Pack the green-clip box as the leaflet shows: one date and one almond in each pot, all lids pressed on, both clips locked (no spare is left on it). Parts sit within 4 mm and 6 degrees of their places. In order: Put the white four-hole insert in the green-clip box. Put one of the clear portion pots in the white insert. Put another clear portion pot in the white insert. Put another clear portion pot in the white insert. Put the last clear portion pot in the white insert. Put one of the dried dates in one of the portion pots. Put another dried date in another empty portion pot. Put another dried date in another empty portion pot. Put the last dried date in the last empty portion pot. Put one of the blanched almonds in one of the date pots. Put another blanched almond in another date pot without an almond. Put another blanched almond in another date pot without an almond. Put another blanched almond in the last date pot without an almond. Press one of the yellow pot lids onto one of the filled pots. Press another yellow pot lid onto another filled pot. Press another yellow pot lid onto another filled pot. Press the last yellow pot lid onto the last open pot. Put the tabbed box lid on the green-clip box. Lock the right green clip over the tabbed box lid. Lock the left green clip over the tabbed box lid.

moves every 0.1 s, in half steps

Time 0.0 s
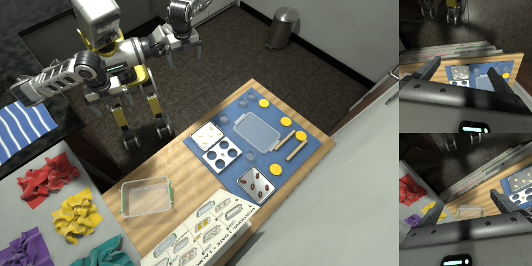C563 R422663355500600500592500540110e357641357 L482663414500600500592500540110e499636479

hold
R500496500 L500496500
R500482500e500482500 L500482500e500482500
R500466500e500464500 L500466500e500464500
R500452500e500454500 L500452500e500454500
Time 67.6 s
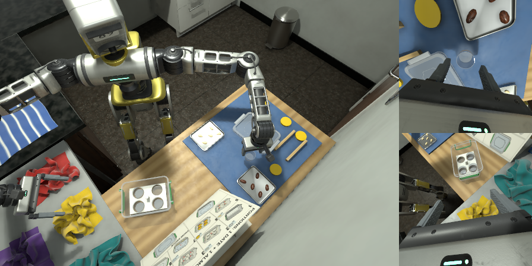C563 R382690281570571513518500402110e313652340 L557722337500600500402500482068e546661408

hold
hold
L500510498500500500492
L500522498
L500528500
L500528500
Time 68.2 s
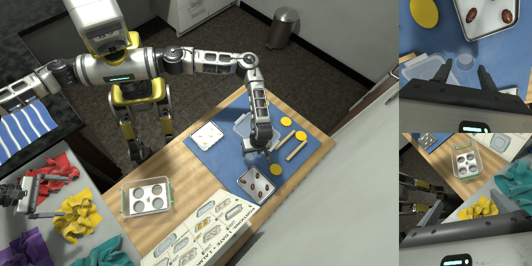C563 R382690281570571513518500402110e313652340 L557726337500600500402500482060e546662408

L500524500
L500518498
L500510498
hold
hold
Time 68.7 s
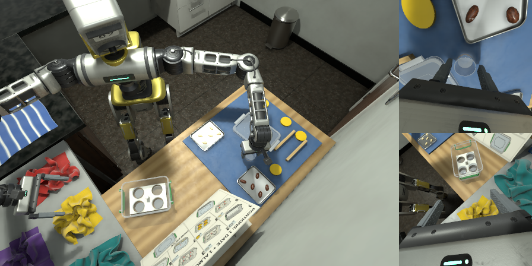C563 R382690281570571513518500402110e313652340 L557730337500600500402500482060e546663407

hold
L500500500498500500497
hold
L500500500500500500497
hold
L500500500500500500497
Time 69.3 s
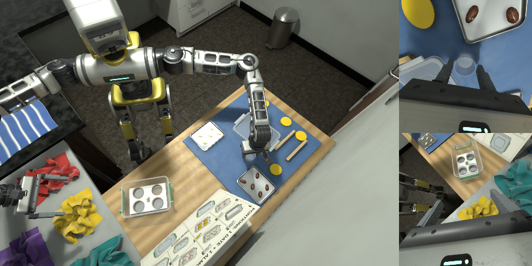C563 R382690281570571513518500402110e313652340 L556730337500600500402500482054e546663407

hold
L500500500500500500497
hold
L500500500500500500497
hold
L500500500500500500497
hold
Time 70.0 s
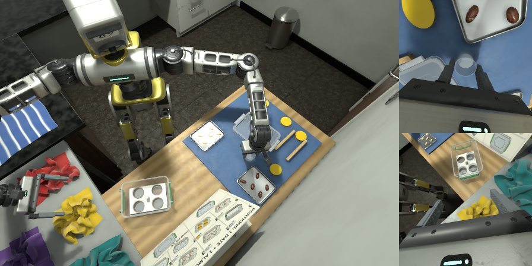C563 R382690281570571513518500402110e313652340 L557730337500600500402500482047e546662407

hold
L500484500
L500466500
L496446501
L489434498
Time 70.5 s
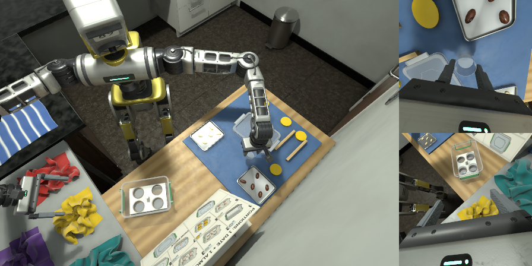C563 R382690281570571513518500402110e313652340 L556721337500600500402500483047e546662408

L469432490
Re500500502 L443440481e499482484
L423458472
L415474470
L409486471
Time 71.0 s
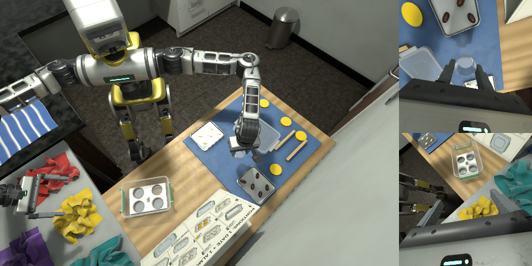C563 R382690281570571513518500402110e313652340 L539710331501600500402501482047e546658403

L407490471
L404492470
L406490469
L406490469
L407490471
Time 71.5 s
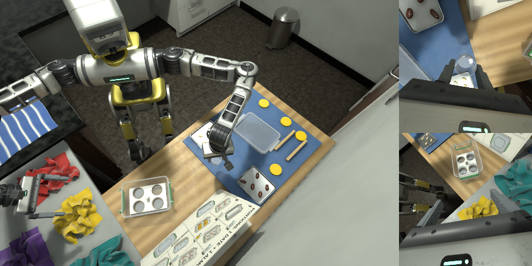C563 R382690281570571513518500402110e313652340 L513707323501600500402501482047e543657390

L406492469
L408490469e471486436
Re498504500 L408492467
L410494465
L411498462
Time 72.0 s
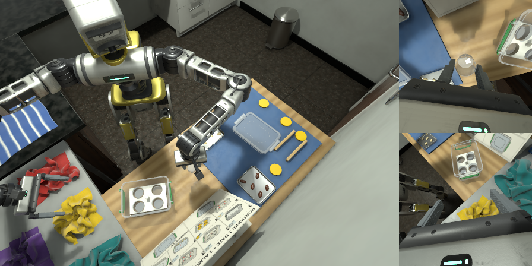C563 R382690281570571513518500402110e313652339 L489705314501600500402501482047e534654373

L413498460
L412498458
L412498456
L415500460e436490445
L421502462
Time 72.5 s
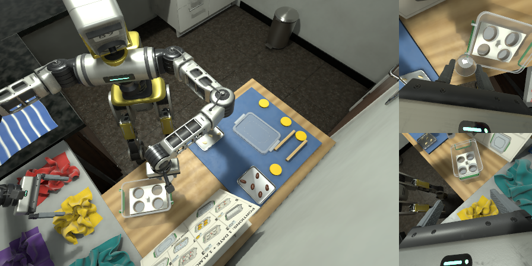C563 R382690281570571513518500402110e313652339 L466705303501600500402501482047e518652355

L432502466
L441506471
L455514478
L466522484
L482524493
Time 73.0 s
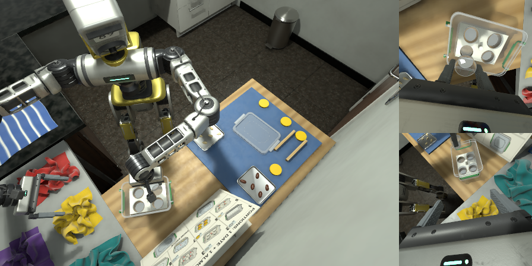C563 R382690281570571513518500402110e313653339 L453708297500600500402500482047e505653347

L494522499
hold
L502504500
hold
hold
L500516498
